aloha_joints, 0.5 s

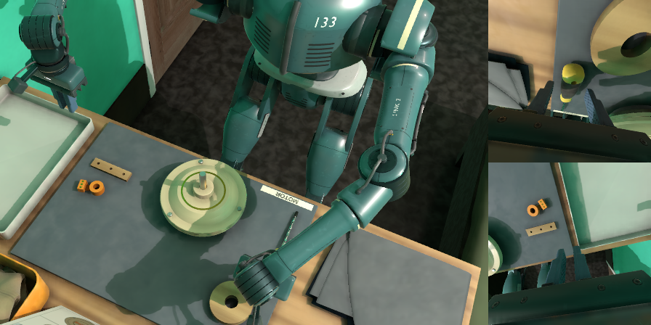R joints 87 78 -76 106 -87 100 -150, 403 -403 185, 0 0 -100, -2 -100 0, 15. L joints 85 11 -107 43 -65 100 -150, 514 140 46, -49 0 -87, 0 -100 0, 54. Torso joints 331. Base. Camera 938 228 1104, -51 -20 -83, -42 91 4
[1.492, 0.200, -1.874, 0.751, -1.131, 1.738, -2.622, 0.49, 1.521, 1.359, -1.331, 1.858, -1.523, 1.753, -2.622, 0.13, 0.331, 0.000, 0.000, 0.000]

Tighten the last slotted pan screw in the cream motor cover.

[1.500, 0.248, -1.875, 0.848, -1.153, 1.651, -2.536, 0.49, 1.521, 1.359, -1.331, 1.858, -1.524, 1.753, -2.622, 0.13, 0.331, 0.000, 0.000, 0.000]
